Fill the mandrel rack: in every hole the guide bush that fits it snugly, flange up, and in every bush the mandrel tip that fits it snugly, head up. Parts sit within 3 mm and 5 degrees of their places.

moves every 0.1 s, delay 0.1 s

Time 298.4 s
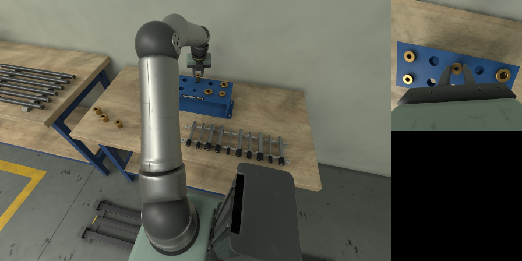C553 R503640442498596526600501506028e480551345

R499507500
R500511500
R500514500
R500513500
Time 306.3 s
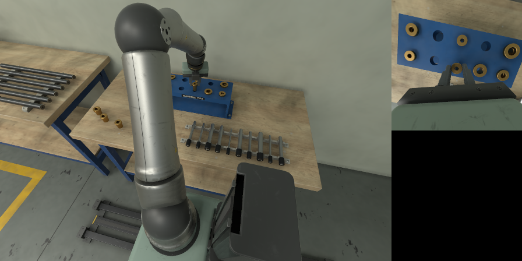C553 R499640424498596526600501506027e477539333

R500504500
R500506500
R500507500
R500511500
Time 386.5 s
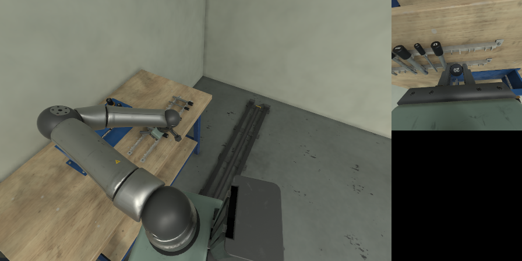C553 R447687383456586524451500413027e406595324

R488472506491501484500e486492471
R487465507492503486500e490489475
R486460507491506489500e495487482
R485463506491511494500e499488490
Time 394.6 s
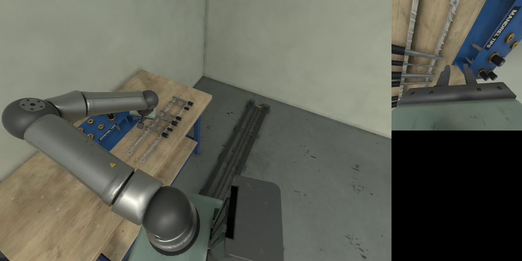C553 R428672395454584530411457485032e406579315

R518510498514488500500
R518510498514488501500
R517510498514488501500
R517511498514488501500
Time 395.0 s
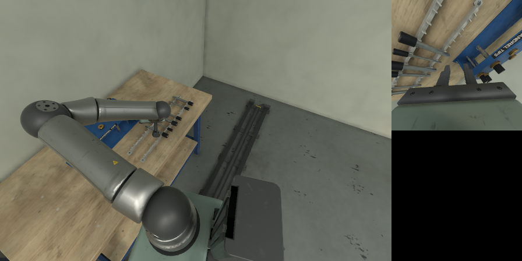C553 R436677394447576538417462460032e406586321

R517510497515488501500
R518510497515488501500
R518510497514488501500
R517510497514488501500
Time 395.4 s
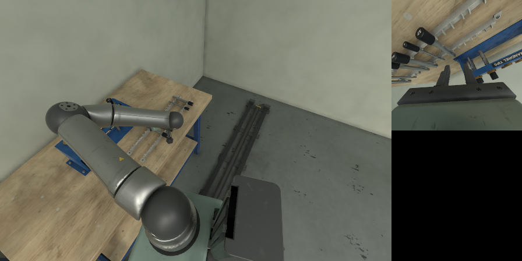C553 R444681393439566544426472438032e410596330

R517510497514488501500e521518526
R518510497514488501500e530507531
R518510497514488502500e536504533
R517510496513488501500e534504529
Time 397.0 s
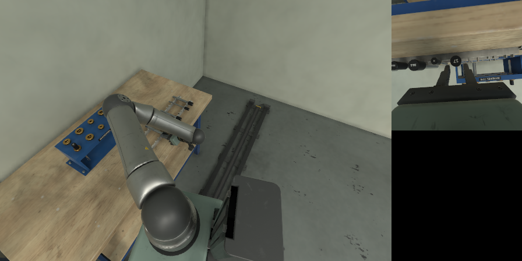C553 R457697391422547542452499412032e434610354

R500511500
R500506500
hold
hold
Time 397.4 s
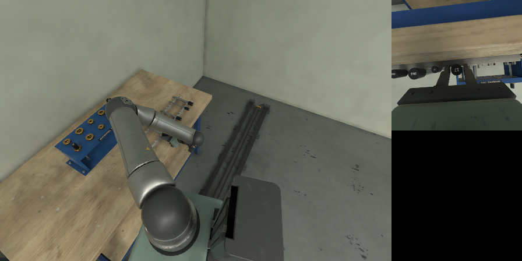C553 R456701391422547542452499412032e435613355

R500500500500500500468
hold
hold
hold
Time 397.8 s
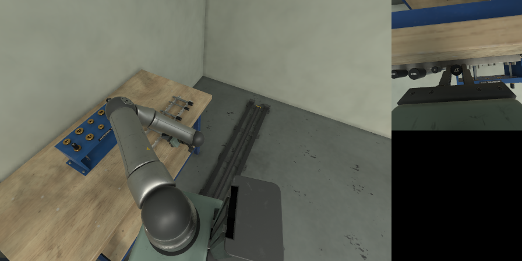C553 R457701391422547542452499412024e435613355

R500499500
R500497500498500497500
R499493500497500494500
R498489500495500490500
R498485501493500487500
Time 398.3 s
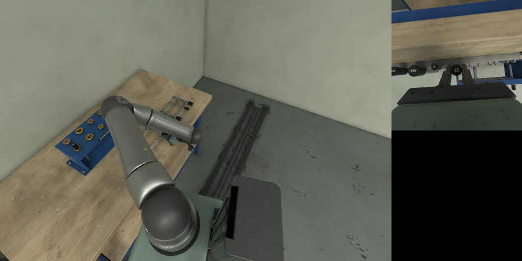C553 R456699391426553541452500412024e433611353

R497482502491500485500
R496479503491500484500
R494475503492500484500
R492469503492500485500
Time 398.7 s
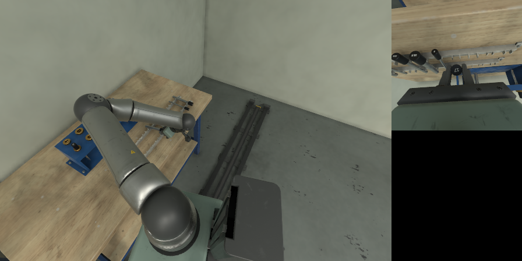C553 R455691392442575532452499412024e421600343

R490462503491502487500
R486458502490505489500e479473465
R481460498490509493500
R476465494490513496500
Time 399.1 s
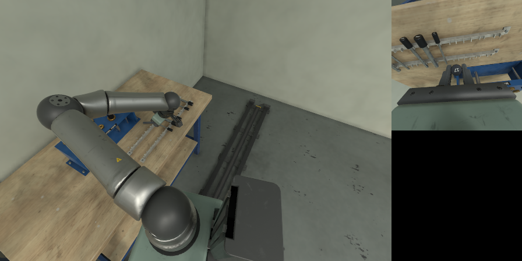C553 R450675392460589522447497415024e410588328

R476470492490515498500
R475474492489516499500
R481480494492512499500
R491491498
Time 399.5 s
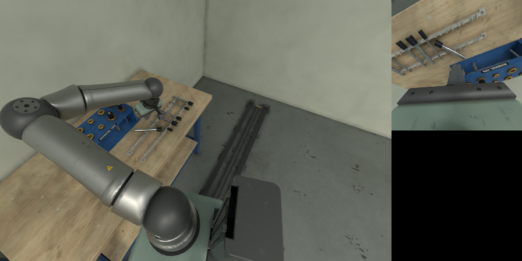C553 R439662389467593516429487431000e406578315

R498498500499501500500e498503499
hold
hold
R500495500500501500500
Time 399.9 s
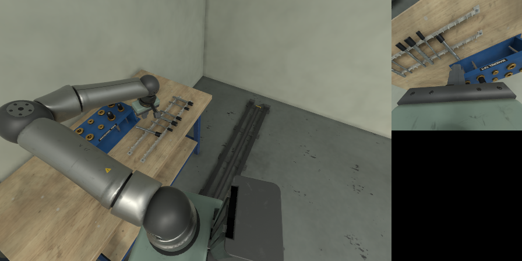C553 R438661389467593515427486433000e404577312

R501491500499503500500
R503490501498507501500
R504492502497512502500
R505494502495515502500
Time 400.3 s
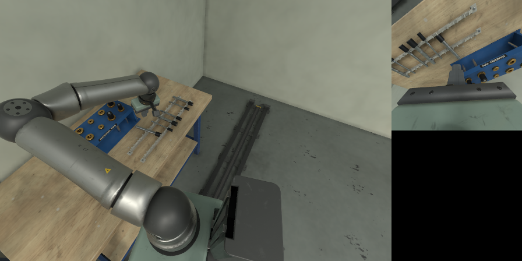C553 R439657389468593516422484439000e405575311

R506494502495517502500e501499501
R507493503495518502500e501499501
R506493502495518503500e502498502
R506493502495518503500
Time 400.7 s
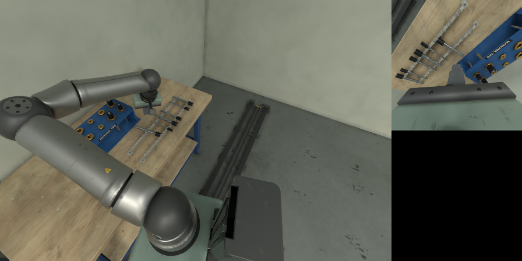C553 R442654390469594517410477463000e406574312

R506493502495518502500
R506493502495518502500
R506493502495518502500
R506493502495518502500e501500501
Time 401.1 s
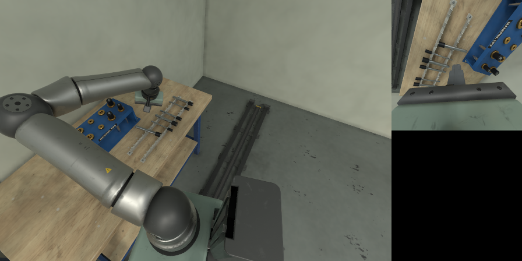C553 R444651391470594518405472491000e407572312

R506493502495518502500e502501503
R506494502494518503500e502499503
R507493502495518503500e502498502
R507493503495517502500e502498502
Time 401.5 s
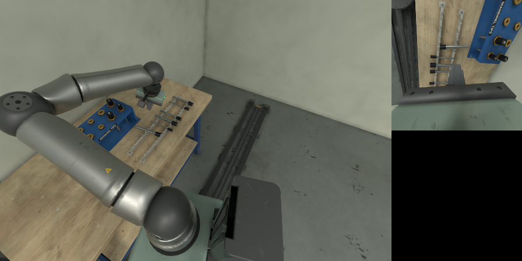C553 R447648392472594518407468520000e408572313

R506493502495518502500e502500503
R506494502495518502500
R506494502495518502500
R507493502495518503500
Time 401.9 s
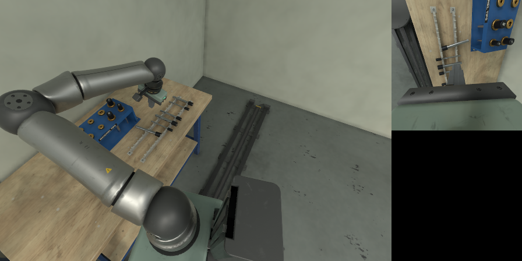C553 R450645393474595519417468547000e408571314

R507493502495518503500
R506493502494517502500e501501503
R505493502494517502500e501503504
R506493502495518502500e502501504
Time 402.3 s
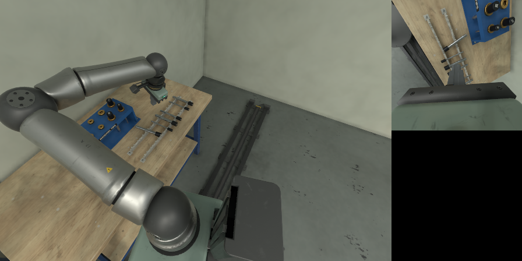C553 R453642394475595518435470569000e409571315

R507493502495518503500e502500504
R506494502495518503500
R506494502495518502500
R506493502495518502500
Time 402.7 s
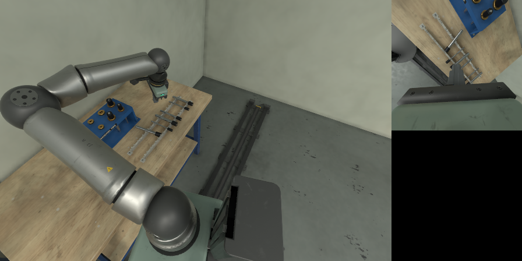C553 R455639394476596517458474587000e410571317

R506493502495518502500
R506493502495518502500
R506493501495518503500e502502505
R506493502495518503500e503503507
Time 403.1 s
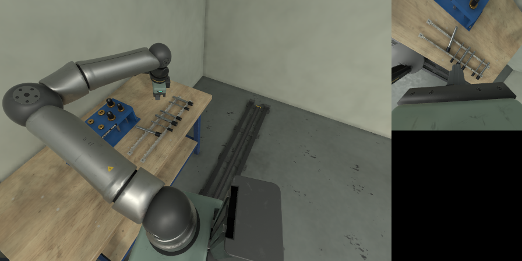C553 R458636395478596516485480597000e411570318

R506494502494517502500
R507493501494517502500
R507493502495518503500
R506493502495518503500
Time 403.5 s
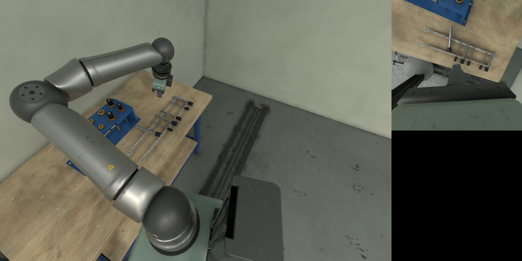C553 R461633396478597514512489599000e413571321

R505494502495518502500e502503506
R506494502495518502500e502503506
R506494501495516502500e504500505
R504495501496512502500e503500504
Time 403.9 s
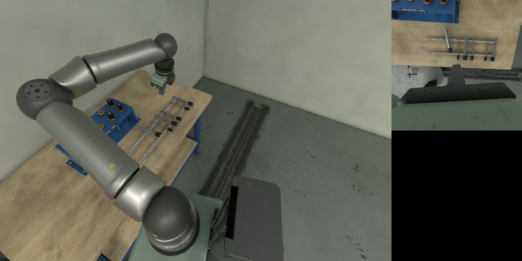C553 R464630397478597512539497592000e414571323

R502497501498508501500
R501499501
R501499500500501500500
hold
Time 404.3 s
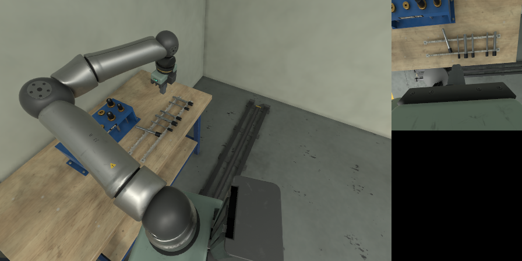C553 R464629397478597512548500588000e415571325

hold
R499502500501497500500
R498505500502494499500
R497508500503489499500
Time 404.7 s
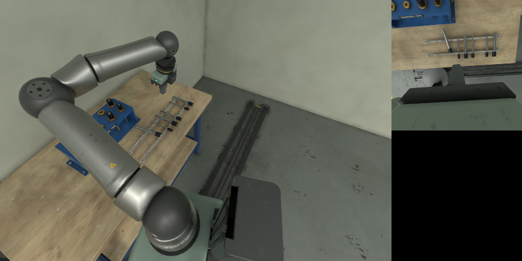C553 R464630397478597512545499589000e415571324

R495510500505485498500
R495511500506483497500
R495512500506483497500e495505497
R495513501506483498500e496506498
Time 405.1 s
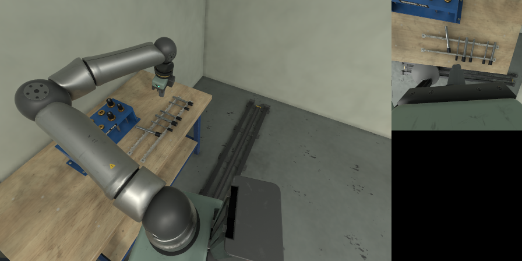C553 R462634397478597514524491597000e414572323

R495513500506482498529e496504497
R495512500506482498500
R495512501506482497500
R495512501506483497500
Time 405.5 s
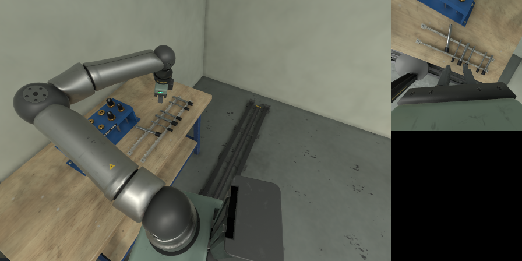C553 R460640397477596517497482598029e412573322

R494512500506483498500
R494512500506482498500e496505498
R495512500507482497500e496506499
R495513500506483497500e497505499
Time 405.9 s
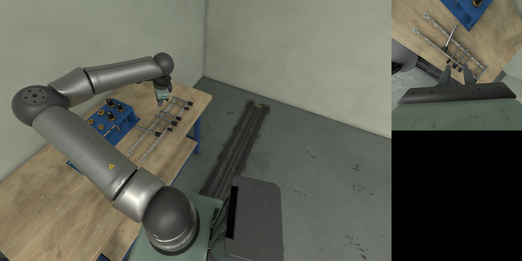C553 R458645398476595520470473591029e411574321

R495512500506483498500e498504500
R495512501506483498500e498504500
R494512500506483498500e498504500
R494512500506482498500e497505500
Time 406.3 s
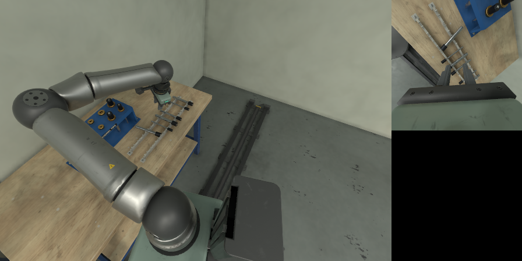C553 R455650398474594522446467577029e410576321

R495512500506482497500e498506501
R495512500506483497500e498506501
R494512500506483498500e498506501
R495512500506482498500e498506502
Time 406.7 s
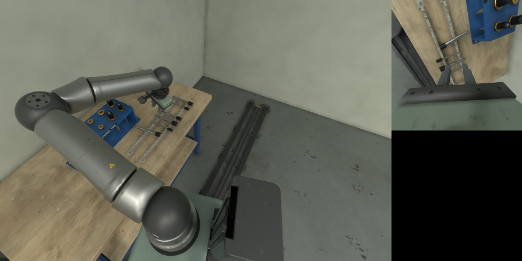C553 R453656398471593523426463557029e409579321

R495512500506482498500e498507502
R495512500506483498500
R495512499506483497500
R494512500506483497500
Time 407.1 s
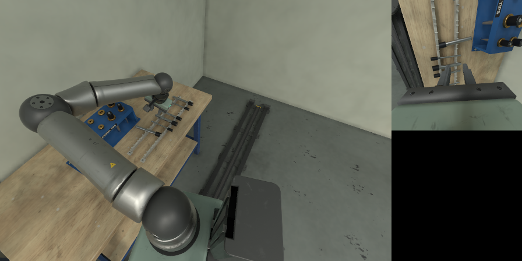C553 R451661398468592523413462531029e408582322

R494512500506482498500
R495513500506482498500e498510503
R495513499506483498500e496514502
R494512499506483498500
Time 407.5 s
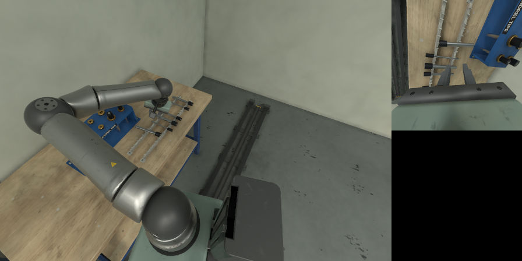C553 R448667398465591523407464503029e408585323

R494512500506482498500
R494512500506482498500
R495512499506483497500
R495512500506483497500
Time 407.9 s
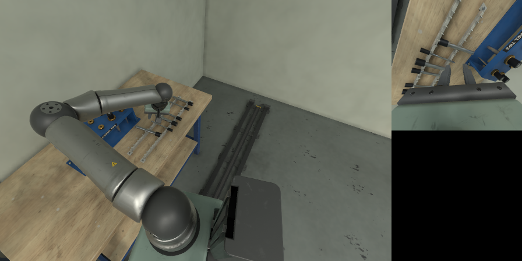C553 R446672397462590521409468474029e407590324

R494512500506482498500e498514502
R494512499506482498500e498515502
R495512499506483498500e498515502
R495512499506483498500
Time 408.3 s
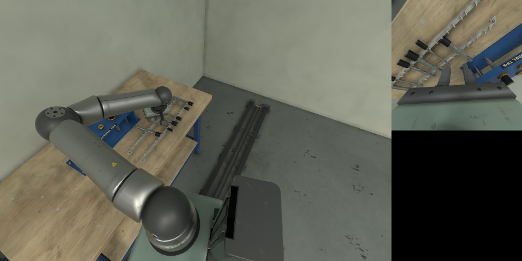C553 R443677397460590519418475448029e406596325

R495513500506483498500
R495513500506482497500
R495512499506482497500
R494512499506483498500
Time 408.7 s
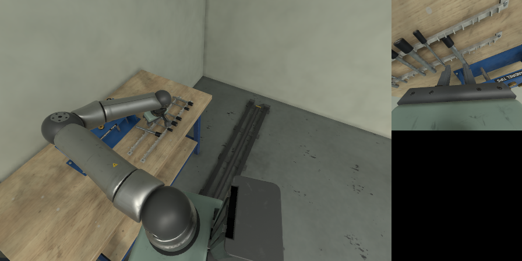C553 R441683397459590516435484426029e405602326

R495512499506483498500
R495512499506482498500e497516498
R495513499506483498500
R495512500506485498500
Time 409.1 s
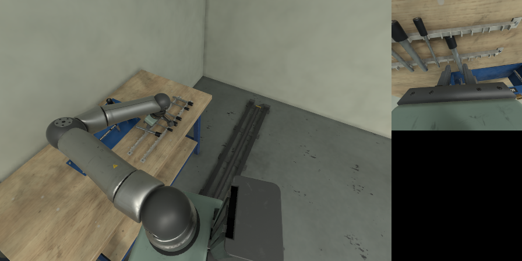C553 R439688396458590514457493410029e405607326

R496510500505487498500
R497510500503491499500
R499511499501496500500
R501507500
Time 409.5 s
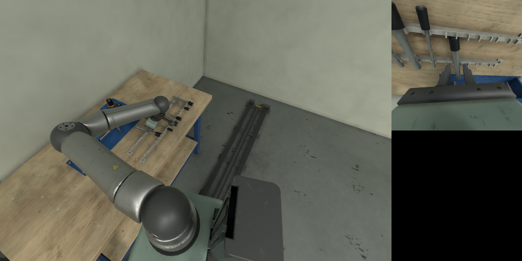C553 R437693396458590512472500404029e404612325

R500502500
hold
hold
R499508500
R498516500
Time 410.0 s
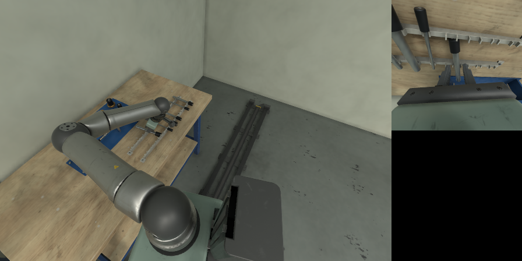C553 R437694396457590512472500404029e404613326

R499519501
R500516500e501514500
R500511500e500511499
R500506500e500503500
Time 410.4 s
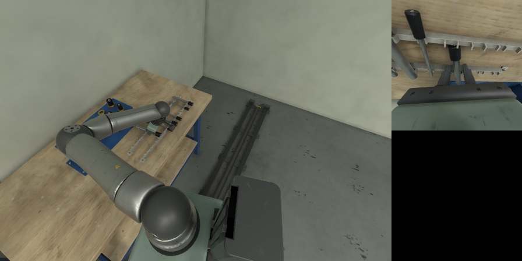C553 R437702396457590512472499404029e405618326

hold
hold
hold
R500500500500500500471
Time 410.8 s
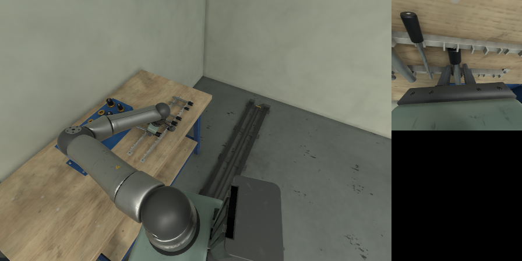C553 R437703396458590512472500404029e405619326

hold
hold
hold
R500497500
R500491500
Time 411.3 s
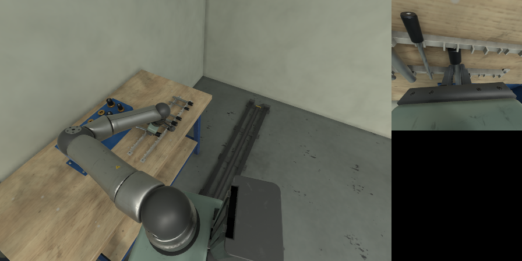C553 R437703396458590512472500404016e405619326

R500484500499503498500
R502479500498508494500
R505481498497510492500
R509489495497509493500
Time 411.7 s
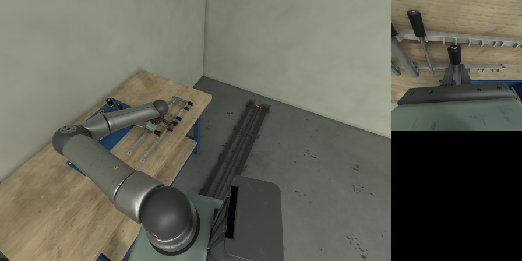C553 R437697396462592513467499406016e403615324

R511497493497509494500
R511499492498508494500
R512501491498506495500e496505493
R514506489
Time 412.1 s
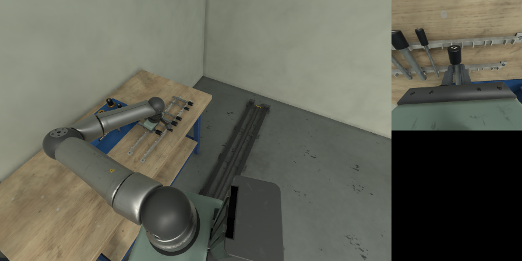C553 R441695394474596513454500411016e401613320

R512507490
R506503495
R501500499
hold
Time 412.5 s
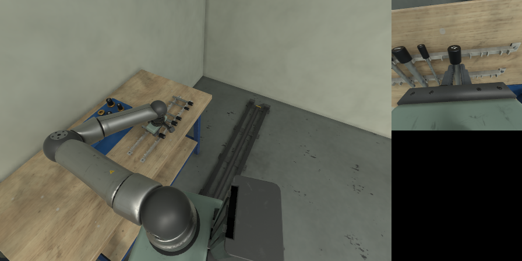C553 R446697390476596513452499412016e400615319

hold
R500506500
R501513500
R501512500
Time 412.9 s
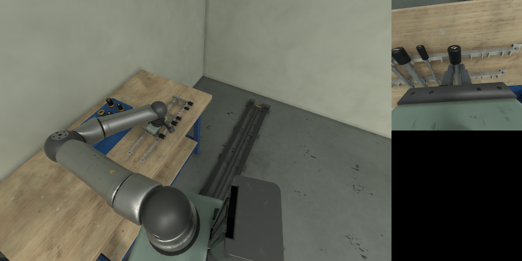C553 R446699390476596512452499412016e401616319

R500507500
hold
hold
hold
R500500500500500500510
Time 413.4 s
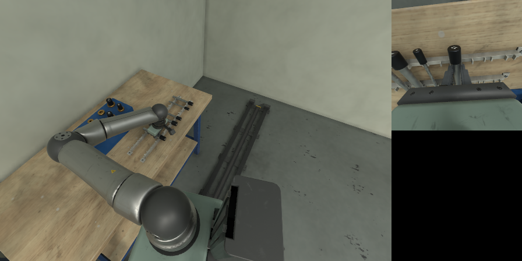C553 R446702390476596513452499412016e401618320

hold
hold
hold
R500496500
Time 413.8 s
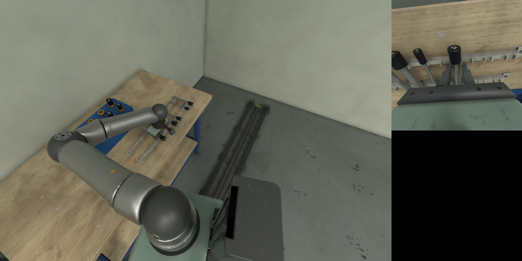C553 R446702390476596513452499412026e401618320

R500488500
R501483499501500501506e498493497
R501482499502500503500
R502484499503500506500
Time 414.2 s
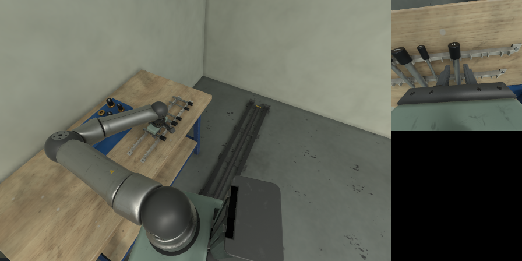C553 R446697390475596514452500412032e401616319

R504488498505500510500
R505491497507500513500
R506493497509500515500
R507495496509500516500
